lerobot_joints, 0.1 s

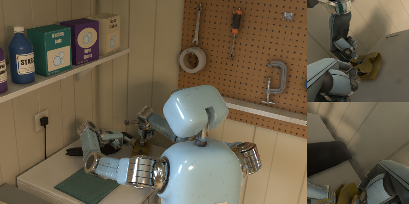R joints 77 6 -28 47 10 -84 55, 721 10 884, -21 7 -97, 92 -32 -22, 0, tips 19 79 126, 17 100 127, 7 68 80, -10 65 58, -22 63 51. L joints 62 30 -9 43 81 -75 -69, 693 133 868, 5 -9 -99, -41 91 -10, 0, tips 35 -119 86, 31 -167 127, 6 -62 69, -9 -59 62, -21 -57 57. Torso joints 340. Camera -929 479 1836, 88 -27 -39, -28 -96 5
{"right_j1.pos": 77.1, "right_j2.pos": 5.7, "right_j3.pos": -27.6, "right_j4.pos": 46.8, "right_j5.pos": 10.1, "right_j6.pos": -83.6, "right_j7.pos": 54.7, "right_grip.pos": 0, "right_thumb_x.pos": 19.0, "right_thumb_y.pos": 78.7, "right_thumb_z.pos": 125.8, "right_index_x.pos": 17.5, "right_index_y.pos": 100.3, "right_index_z.pos": 126.6, "right_middle_x.pos": 6.6, "right_middle_y.pos": 67.6, "right_middle_z.pos": 79.5, "right_ring_x.pos": -9.5, "right_ring_y.pos": 64.7, "right_ring_z.pos": 57.7, "right_little_x.pos": -22.0, "right_little_y.pos": 62.6, "right_little_z.pos": 50.7, "left_j1.pos": 62.0, "left_j2.pos": 30.4, "left_j3.pos": -8.5, "left_j4.pos": 42.9, "left_j5.pos": 81.3, "left_j6.pos": -75.1, "left_j7.pos": -68.9, "left_grip.pos": 0, "left_thumb_x.pos": 34.7, "left_thumb_y.pos": -119.3, "left_thumb_z.pos": 85.9, "left_index_x.pos": 31.4, "left_index_y.pos": -166.9, "left_index_z.pos": 127.3, "left_middle_x.pos": 5.7, "left_middle_y.pos": -62.1, "left_middle_z.pos": 69.1, "left_ring_x.pos": -9.4, "left_ring_y.pos": -58.5, "left_ring_z.pos": 62.5, "left_little_x.pos": -21.3, "left_little_y.pos": -57.5, "left_little_z.pos": 56.7, "t1.pos": 340.5}

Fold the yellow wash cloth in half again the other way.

{"right_j1.pos": 77.0, "right_j2.pos": 5.4, "right_j3.pos": -27.7, "right_j4.pos": 46.3, "right_j5.pos": 10.0, "right_j6.pos": -83.2, "right_j7.pos": 54.9, "right_grip.pos": 0, "right_thumb_x.pos": 16.8, "right_thumb_y.pos": 81.3, "right_thumb_z.pos": 124.6, "right_index_x.pos": 18.1, "right_index_y.pos": 95.0, "right_index_z.pos": 125.4, "right_middle_x.pos": 7.6, "right_middle_y.pos": 66.4, "right_middle_z.pos": 76.0, "right_ring_x.pos": -10.3, "right_ring_y.pos": 64.3, "right_ring_z.pos": 57.9, "right_little_x.pos": -21.5, "right_little_y.pos": 62.5, "right_little_z.pos": 50.5, "left_j1.pos": 62.1, "left_j2.pos": 30.4, "left_j3.pos": -8.6, "left_j4.pos": 42.7, "left_j5.pos": 81.3, "left_j6.pos": -75.1, "left_j7.pos": -69.0, "left_grip.pos": 0, "left_thumb_x.pos": 34.4, "left_thumb_y.pos": -119.0, "left_thumb_z.pos": 86.1, "left_index_x.pos": 32.4, "left_index_y.pos": -165.9, "left_index_z.pos": 127.3, "left_middle_x.pos": 6.4, "left_middle_y.pos": -61.9, "left_middle_z.pos": 69.2, "left_ring_x.pos": -9.7, "left_ring_y.pos": -58.6, "left_ring_z.pos": 62.6, "left_little_x.pos": -20.6, "left_little_y.pos": -57.5, "left_little_z.pos": 56.3, "t1.pos": 340.3}
